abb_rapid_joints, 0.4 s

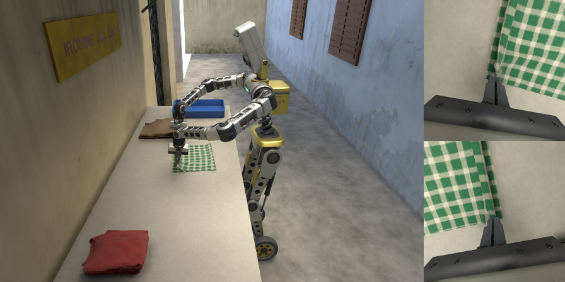R joints 77 27 -100 71 -94 59 -46, 547 -123 63, 13 17 -98, 99 1 13, 2. L joints 69 36 -87 74 -101 65 -51, 543 182 64, 14 -17 -98, -99 -1 -14, 2. Torso joints 473. Base. Camera 467 1630 923, -8 -89 -45, -100 9 -1
T_ROB_R: MoveAbsJ [77.1,27.1,-100.3,71.0,-94.2,58.7,-46.4], vmax, fine, tool0;
T_ROB_R: g_MoveTo 1.9;
T_ROB_L: MoveAbsJ [69.0,35.8,-86.5,74.3,-101.4,64.6,-51.4], vmax, fine, tool0;
T_ROB_L: g_MoveTo 2.2;
Set_torso [473.4];
Set_base [0.0,0.0,0.0];

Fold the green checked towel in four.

T_ROB_R: MoveAbsJ [77.0,27.0,-100.3,70.8,-94.3,58.5,-46.4], vmax, fine, tool0;
T_ROB_R: g_MoveTo 5.0;
T_ROB_L: MoveAbsJ [68.9,35.6,-86.5,74.0,-101.4,64.6,-51.5], vmax, fine, tool0;
T_ROB_L: g_MoveTo 0.0;
Set_base [-0.1,0.0,0.0];
